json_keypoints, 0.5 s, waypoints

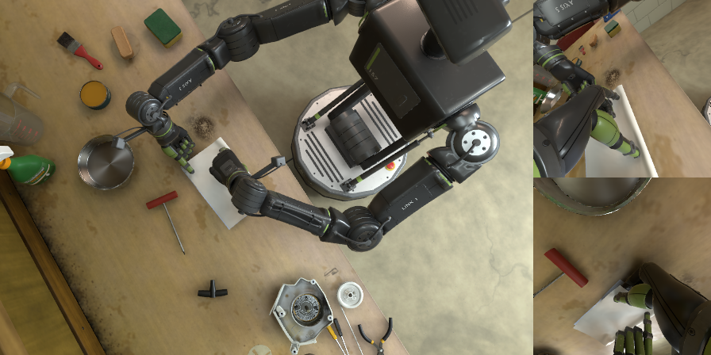R 622 -113 18, -12 90 -42, 6 -42 -91, 0, tips 17 42 126, 16 55 126, 6 45 62, -10 43 56, -22 42 51. L 515 -52 12, -6 0 -100, -15 99 1, 72, tips 14 12 123, 15 -106 123, 6 -44 75, -10 -40 66, -21 -39 60. Camera 534 141 1072, -7 -11 -99, -85 53 0
{"right": {"points": [636.2, -220.8, 68.4, 621.0, -108.8, 26.7, 622.1, -117.2, 8.6], "thumb": [16.9, 42.1, 126.0], "index": [16.0, 55.0, 126.3], "middle": [6.3, 44.9, 61.9], "ring": [-10.1, 42.6, 55.8], "little": [-21.8, 42.1, 50.7]}, "left": {"points": [522.6, -51.6, 131.8, 508.7, -6.3, 12.3, 522.2, -97.6, 11.8], "thumb": [14.2, 12.4, 122.8], "index": [14.5, -106.1, 123.4], "middle": [6.0, -43.8, 74.6], "ring": [-9.8, -40.2, 66.4], "little": [-21.5, -39.3, 59.9]}}

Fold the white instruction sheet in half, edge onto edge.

{"right": {"points": [634.8, -221.3, 64.5, 620.4, -109.2, 23.1, 621.4, -117.6, 4.9], "thumb": [16.2, 60.9, 119.4], "index": [19.1, 39.2, 120.1], "middle": [6.2, 45.2, 62.4], "ring": [-10.4, 41.9, 56.6], "little": [-21.1, 41.3, 51.4]}, "left": {"points": [510.8, -14.4, 151.8, 496.7, 30.3, 32.3, 509.9, -60.0, 31.8], "thumb": [15.1, 11.9, 123.2], "index": [14.8, -105.5, 123.7], "middle": [6.0, -44.0, 74.7], "ring": [-9.9, -40.5, 66.6], "little": [-21.3, -39.9, 60.8]}}
